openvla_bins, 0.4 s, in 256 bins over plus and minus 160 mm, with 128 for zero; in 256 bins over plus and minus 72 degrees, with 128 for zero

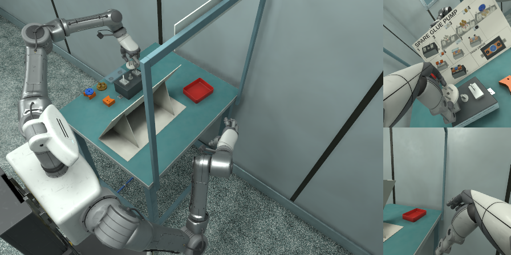R 114 18 1311, -25 -14 96, 64 -77 5, 104, tips 9 -10 133, 25 112 135, 7 113 135, -11 113 131. L -299 -315 1548, -4 59 81, -80 -50 33, 28, tips 15 -20 123, 17 -80 123, 7 -48 68, -11 -46 60. Base. Camera 1220, 5 -60 -80

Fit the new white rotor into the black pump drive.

128 128 128 128 128 128 255 128 128 128 128 128 128 128 128 128 128 128 128 120 151 144 128 131 133 31 128 128 128 128 128 128 128 128 128 128 128 128 128 128 128
